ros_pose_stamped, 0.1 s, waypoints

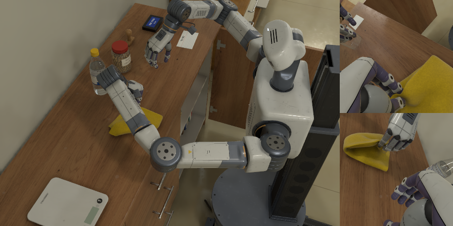R 498 -185 925, 0 0 -100, 68 73 0, 36, tips 15 21 124, 21 72 126, 4 72 125, -12 73 122, -27 75 109. L 567 17 871, 4 8 -100, 47 88 9, 0, tips 14 -38 124, 21 -53 126, 4 -51 126, -13 -47 122, -28 -50 110. Base. Camera 279 1005 1987, 10 -65 -75, -99 -15 0
right_pose: {position: {x: 0.4982, y: -0.1853, z: 0.9248}, orientation: {x: 0.367, y: 0.930, z: 0.000, w: 0.001}}
right_gripper: {position: 0.0360}
right_thumb: {thumb_x: 0.0148, thumb_y: 0.0214, thumb_z: 0.1244}
right_index: {index_x: 0.0210, index_y: 0.0724, index_z: 0.1256}
right_middle: {middle_x: 0.0041, middle_y: 0.0723, middle_z: 0.1254}
right_ring: {ring_x: -0.0124, ring_y: 0.0733, ring_z: 0.1218}
right_little: {little_x: -0.0272, little_y: 0.0747, little_z: 0.1091}
left_pose: {position: {x: 0.5669, y: 0.0174, z: 0.8713}, orientation: {x: 0.241, y: 0.969, z: 0.045, w: 0.011}}
left_gripper: {position: 0.0000}
left_thumb: {thumb_x: 0.0145, thumb_y: -0.0377, thumb_z: 0.1244}
left_index: {index_x: 0.0211, index_y: -0.0526, index_z: 0.1263}
left_middle: {middle_x: 0.0041, middle_y: -0.0514, middle_z: 0.1256}
left_ring: {ring_x: -0.0127, ring_y: -0.0467, ring_z: 0.1218}
left_little: {little_x: -0.0279, little_y: -0.0495, little_z: 0.1096}
base: {forward: 0.0000, left: 0.0000, turn_left: 0.000}

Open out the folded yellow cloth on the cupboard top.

right_pose: {position: {x: 0.5097, y: -0.1661, z: 0.9165}, orientation: {x: 0.355, y: 0.935, z: 0.005, w: 0.002}}
right_gripper: {position: 0.0365}
right_thumb: {thumb_x: 0.0149, thumb_y: 0.0210, thumb_z: 0.1246}
right_index: {index_x: 0.0209, index_y: 0.0727, index_z: 0.1253}
right_middle: {middle_x: 0.0041, middle_y: 0.0725, middle_z: 0.1255}
right_ring: {ring_x: -0.0125, ring_y: 0.0732, ring_z: 0.1218}
right_little: {little_x: -0.0271, little_y: 0.0746, little_z: 0.1091}
left_pose: {position: {x: 0.5602, y: 0.0349, z: 0.8721}, orientation: {x: 0.142, y: 0.989, z: 0.035, w: 0.009}}
left_thumb: {thumb_x: 0.0199, thumb_y: -0.0716, thumb_z: 0.1068}
left_index: {index_x: 0.0193, index_y: -0.0314, index_z: 0.1161}
left_middle: {middle_x: 0.0045, middle_y: -0.0421, middle_z: 0.1204}
left_ring: {ring_x: -0.0126, ring_y: -0.0466, ring_z: 0.1218}
left_little: {little_x: -0.0278, little_y: -0.0495, little_z: 0.1096}
base: {forward: -0.0001, left: 0.0000, turn_left: 0.000}
